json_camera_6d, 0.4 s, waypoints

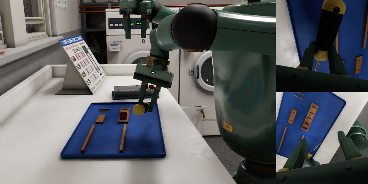R -7 -207 1041, 1 97 24, 77 -16 62, 62. L 23 44 873, -26 96 14, -92 -28 26, 26. Base. Camera 355, -2 -97 -25
{"right": {"position": [-0.007, -0.207, 1.041], "rotation": [-0.637, -0.178, 0.750, 0.770, -0.164, 0.616], "gripper": 0.062}, "left": {"position": [0.023, 0.044, 0.873], "rotation": [-0.283, 0.059, -0.957, -0.924, -0.284, 0.256], "gripper": 0.026}, "base": [0.000, 0.000, 0.000]}

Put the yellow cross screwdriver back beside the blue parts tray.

{"right": {"position": [-0.007, -0.207, 1.041], "rotation": [-0.637, -0.178, 0.750, 0.770, -0.164, 0.616], "gripper": 0.062}, "left": {"position": [0.034, 0.072, 0.876], "rotation": [-0.094, 0.174, -0.980, -0.995, -0.043, 0.088], "gripper": 0.016}, "base": [0.000, 0.000, 0.000]}
